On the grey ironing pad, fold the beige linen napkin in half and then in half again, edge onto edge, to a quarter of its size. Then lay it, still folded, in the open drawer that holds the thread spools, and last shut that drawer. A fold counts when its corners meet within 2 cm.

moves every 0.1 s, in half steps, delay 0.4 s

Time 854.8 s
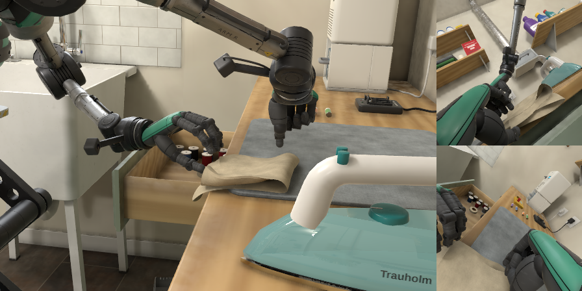C518 R528563456503598521517479596000t521544580i517549625m506544574r490540567l478539560e453493395 L497573457576548457459588526032t515477624i521430625m504430625r487430622l473428610e403556553

R456514478i500501500 L502484499
R466522483 L500484500
R478528491i500501500 L502486499
R490528497 L503490501
R497520499i500502501
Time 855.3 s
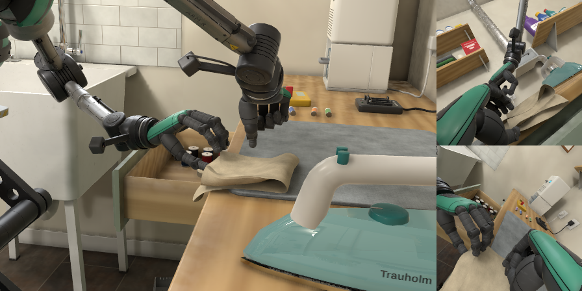C518 R515563450504597522518478596000t521544580i517547624m506544574r490540567l478539560e449480381 L500571456576548457459588526032t515477624i521430625m504430625r487430622l473428610e404557551

L500498500
hold
hold
hold
R502500499 L496506501
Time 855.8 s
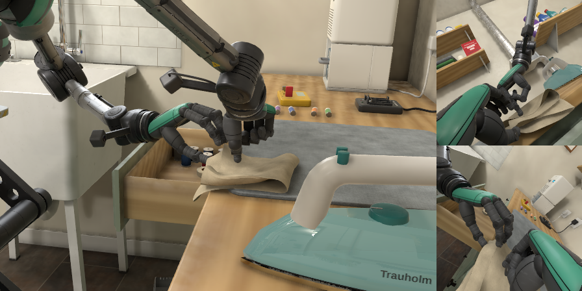C518 R510569447503597522517478596000t521544580i518546624m506544574r490540567l478539560e449482377 L500568456576548457459588526032t515477624i521430625m504430625r487430622l473428610e404556551

R504500500 L492516501
R504500500 L492524501
R504500499 L496526500
L504522499
R500502500 L512516498
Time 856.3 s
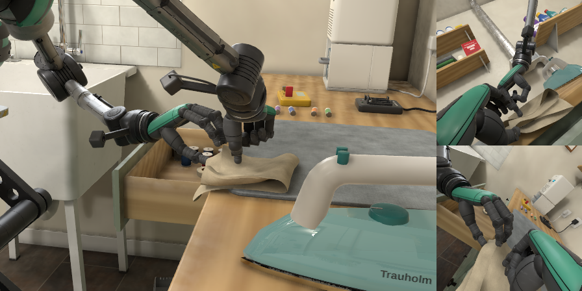C518 R511569447503598522517478596000t521544580i518548625m506544574r490540567l478539560e449482377 L500569456576548457459588526032t515477624i521430625m504430625r487430622l473428610e404556551

R500502500 L518506497
R500504500 L518496497
L512486498
L504480500
L500476500
